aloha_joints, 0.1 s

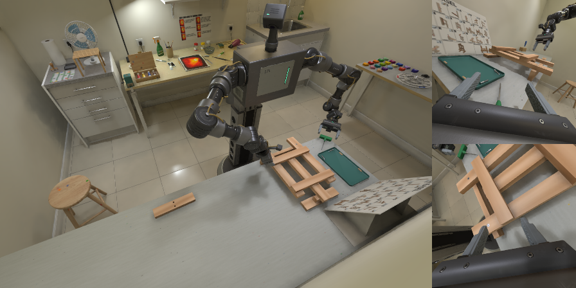R joints 94 46 -123 123 -30 1 -90, 406 -153 134, -4 58 -82, 93 -27 -24, 70. L joints 34 68 -119 92 62 38 -119, 354 351 64, 57 -82 -6, -82 -57 -1, 97. Torso joints 790. Base. Camera 921 -689 975, -64 26 -73, 40 92 -2
[0.591, 1.193, -2.075, 1.610, 1.078, 0.656, -2.077, 0.88, 1.637, 0.798, -2.140, 2.148, -0.530, 0.013, -1.569, 0.64, 0.790, 0.000, 0.000, 0.000]

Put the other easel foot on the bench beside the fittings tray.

[0.621, 1.226, -2.083, 1.657, 1.045, 0.657, -2.095, 0.88, 1.672, 0.922, -2.165, 2.136, -0.622, 0.064, -1.385, 0.64, 0.790, 0.000, 0.000, 0.000]
